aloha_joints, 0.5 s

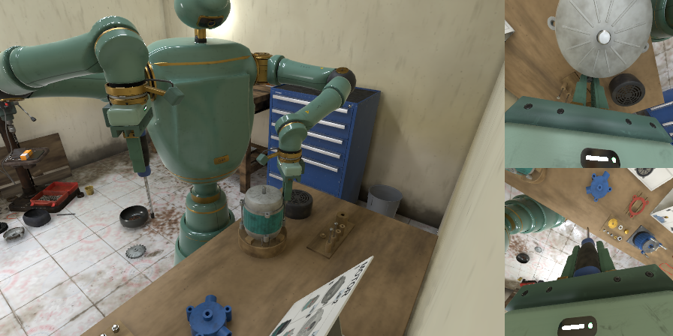R joints 119 63 -96 105 150 -127 28, 424 -332 413, 0 0 -100, 87 -49 0, 29. L joints 93 25 -108 106 107 -85 -11, 413 75 180, 3 -2 -100, -88 47 -4, 10. Torso joints 407. Base. Camera 971 -456 676, -72 52 -47, 58 82 1
[1.630, 0.432, -1.880, 1.852, 1.867, -1.487, -0.186, 0.09, 2.070, 1.094, -1.682, 1.837, 2.621, -2.216, 0.493, 0.26, 0.407, 0.000, 0.000, 0.000]

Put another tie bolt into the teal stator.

[1.622, 0.432, -1.881, 1.847, 1.860, -1.483, -0.191, 0.00, 2.070, 1.093, -1.682, 1.836, 2.621, -2.217, 0.493, 0.17, 0.407, 0.000, 0.000, 0.000]
